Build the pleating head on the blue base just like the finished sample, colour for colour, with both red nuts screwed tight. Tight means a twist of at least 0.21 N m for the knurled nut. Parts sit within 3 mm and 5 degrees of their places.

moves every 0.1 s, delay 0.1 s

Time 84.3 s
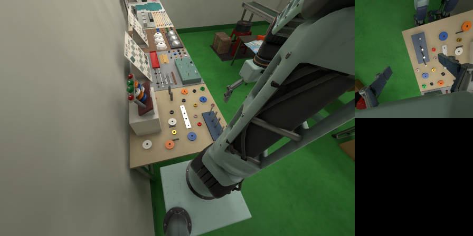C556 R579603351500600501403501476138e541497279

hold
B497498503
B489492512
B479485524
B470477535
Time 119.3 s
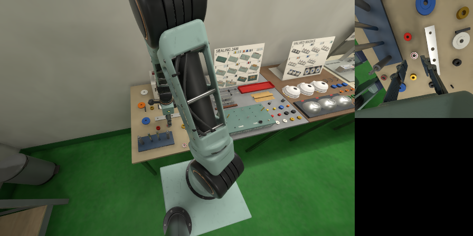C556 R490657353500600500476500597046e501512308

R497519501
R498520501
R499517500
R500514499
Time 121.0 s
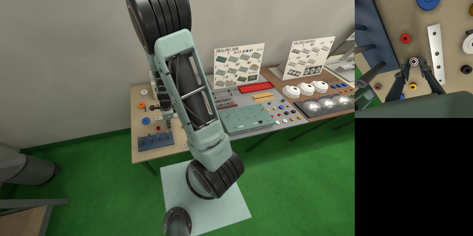C556 R489669353500600500476500597027e497519316

R500489500
R498480498
R495472494
R491466489
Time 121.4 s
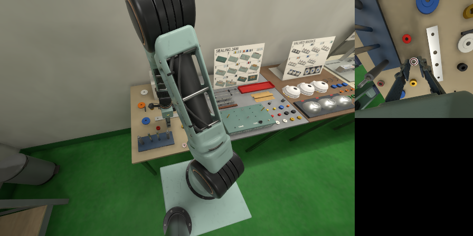C556 R488662352500600500476500597027e498516313

R487462485
R484460481
R483461479
R481464477
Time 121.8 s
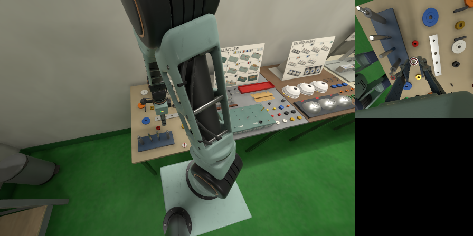C556 R483647346499600501476499597027e502506297

R479469474
R476476471
R474486469
R476496471
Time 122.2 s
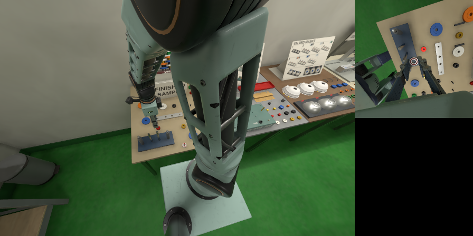C556 R472632333500600501476499597027e509500283

R481502477
R487505484
R493507491
R497506496500500500500
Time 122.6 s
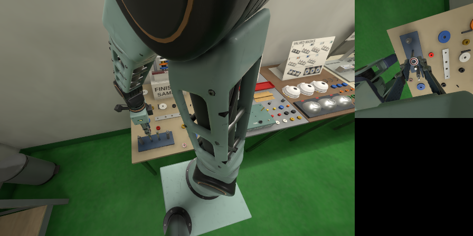C556 R465633323500600500476500597027e508500280

R499503499
hold
hold
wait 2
R499503500
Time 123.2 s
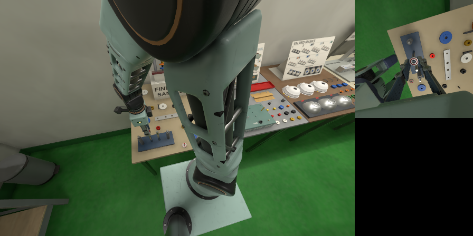C556 R464635323500600500476500597027e507500280

R499507500
R500508499
R500508499
R500510500
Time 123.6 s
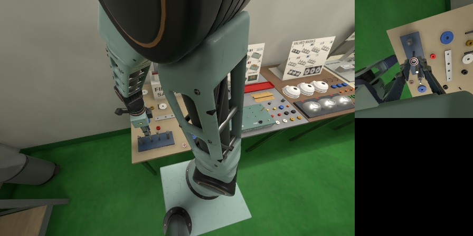C556 R464637322500600500476500597027e505501281

R500515500
R500525500
R500532500
R499535500
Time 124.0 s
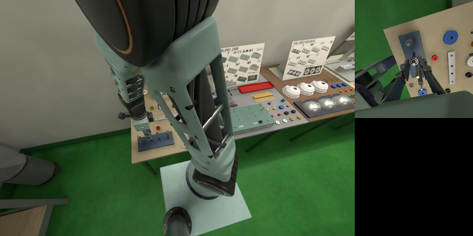C556 R464645323501600500476500597027e499504284

R500534500
R500529500
R500523500
R499517500
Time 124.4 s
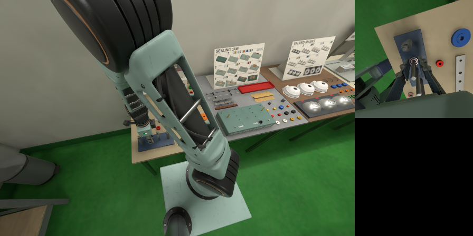C556 R464661323501600500476500597027e489511292

R499511500
R500505500
hold
hold
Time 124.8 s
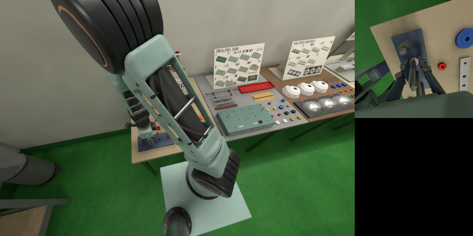C556 R464665323500600500476500597027e486514295

R500500500500500500519
hold
hold
hold
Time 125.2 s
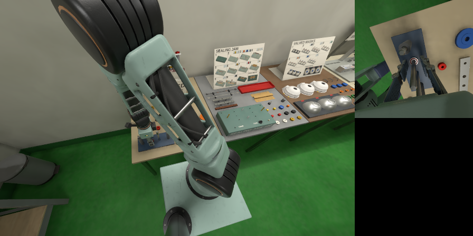C556 R464665323500600500476500597046e486514295

R500498500
R500492500
R500483500
R500470500
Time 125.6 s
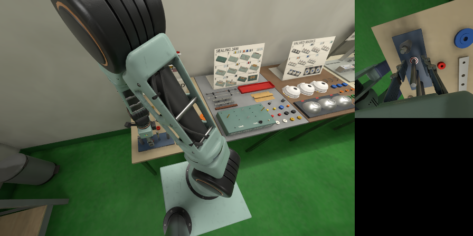C556 R464662323500600500476500597046e487513294

R501460499
R506455499
R513455499499499500500
R520464498499494501500
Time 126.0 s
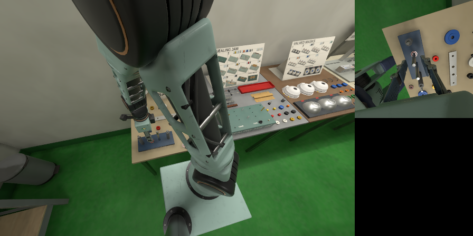C556 R466644322499600500475500597046e498504285

R526476498499488502500
R529485498498484503500
R528492497498483504500
R528497497498482504500
